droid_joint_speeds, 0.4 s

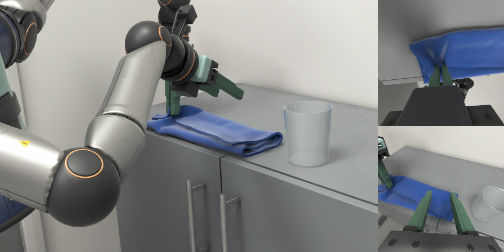R joints 66 6 -65 102 -136 61 27, 457 184 913, 42 74 -52, 87 -50 -1, 40. L joints -17 119 8 118 118 -70 71, 334 351 841, -8 -8 -99, 69 -73 0, 5. Torso joints 205. Camera 529 -833 1165, -13 95 -29, 99 12 -7

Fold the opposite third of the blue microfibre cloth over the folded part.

[0.00, 0.00, 0.00, 0.00, 0.00, 0.00, 0.00, 0.50, 0.03, 0.03, 0.05, -0.03, 0.07, -0.06, -0.01, 1.00, 0.000]
